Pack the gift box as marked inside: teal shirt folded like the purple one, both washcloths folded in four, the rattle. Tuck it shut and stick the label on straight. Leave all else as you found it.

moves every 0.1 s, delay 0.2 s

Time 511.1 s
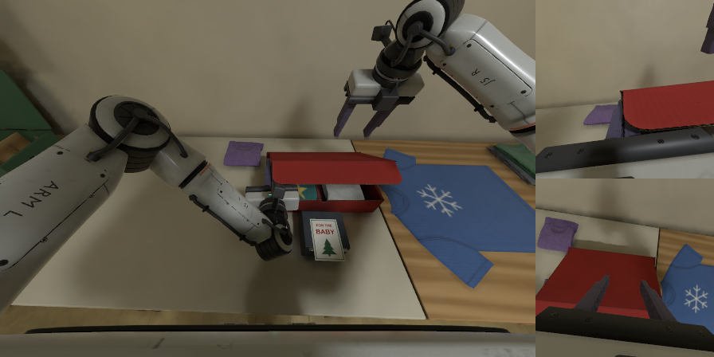C550 R556578358502595530600499496072e604542291 L502599352498512599600497502002e451539303 E500550

R476529519501499500505
R479531517
R482529516
R487525513
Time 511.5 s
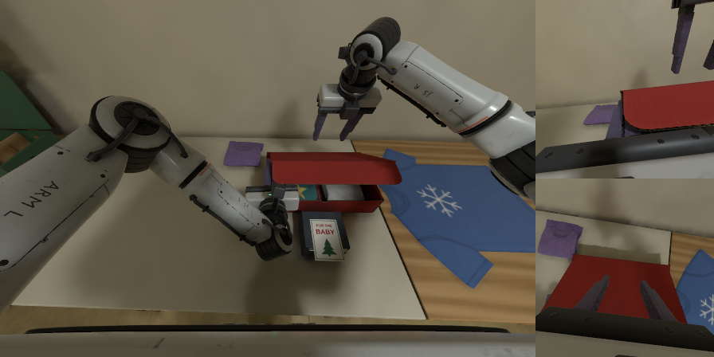C550 R545590367502595530600499497077e594546296 L502599352498512599600497502002e451539303 E500550

R491518510
R495510506
hold
hold
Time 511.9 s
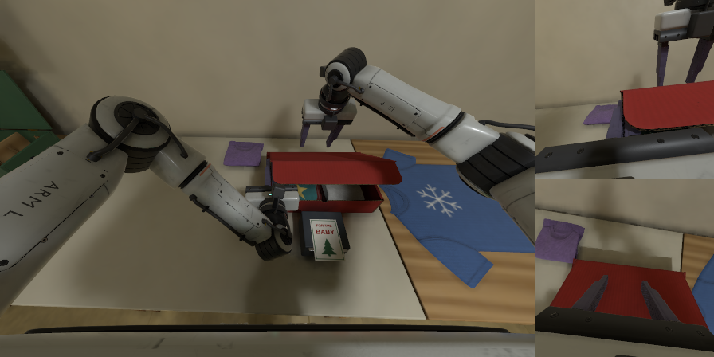C550 R540599372502595531600499497077e589549298 L502599352498512599600497502002e451539303 E500550

hold
hold
R501502499
R501504498499499501500
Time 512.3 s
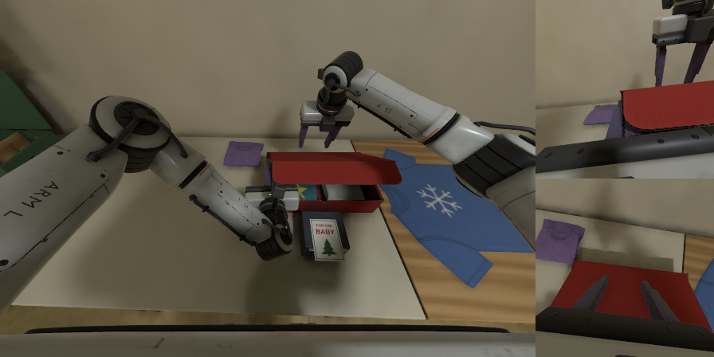C550 R539599372502595531600499497077e589549298 L502599352498512599600497502002e451539303 E500550

R501504497
R502504497
R502504497
R501505497
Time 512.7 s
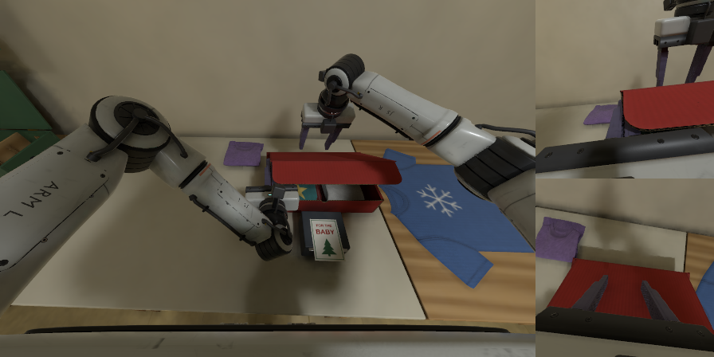C550 R540601371501595530600500498077e590550297 L502599352498512599600497502002e451539303 E500550

R500505497
R501505497
R502505497500499500500
R501504497
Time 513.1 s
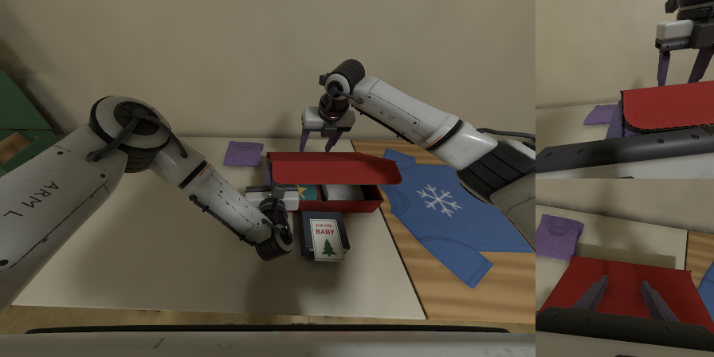C550 R540603369501595530600500498077e592551296 L502599352498512599600497502002e451539303 E500550

R501503498
R500503499
R500500500 L500500500500500500500
hold
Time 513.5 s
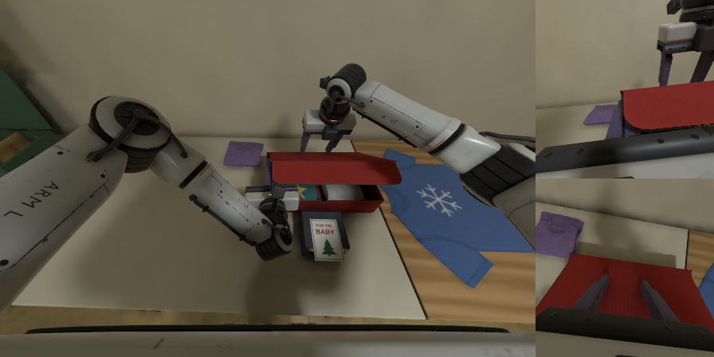C550 R541604369501595531600500499077e593552295 L502599352498512599600497502002e451539303 E500550

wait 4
L500500500500500500514
L500500500500500500512
hold
hold
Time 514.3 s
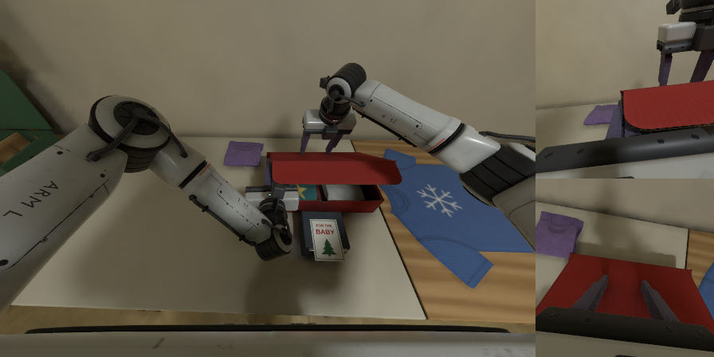C550 R541604368501595530600500499077e592552295 L502599351499512599600498502002e451539303 E500550

R500501500
hold
hold
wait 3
L500500499
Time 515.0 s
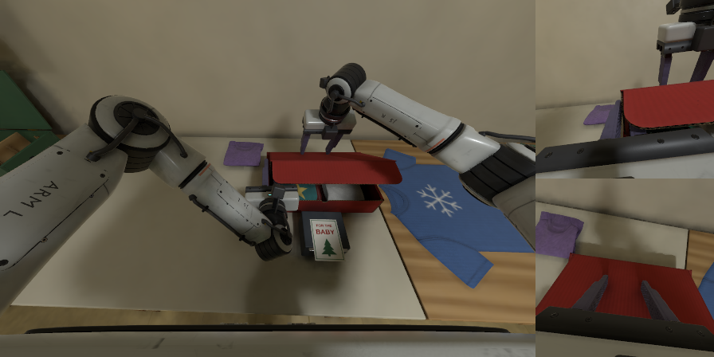C550 R541604369501595531600500499077e592552295 L502599351499512599600497502014e451539303 E500550

L500500497
L500500495
L500499494e497506500
L500499494
L500500495
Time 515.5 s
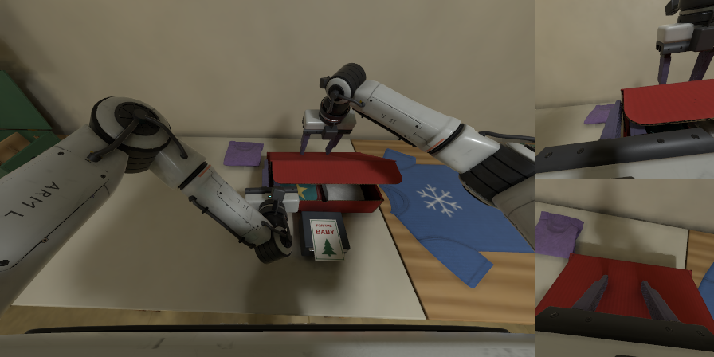C550 R541604369501595531600500499077e592552295 L502598350499512599600497502014e451540303 E500550

L501499494e498504500
L500499494e496506500
L499499495
L500499495
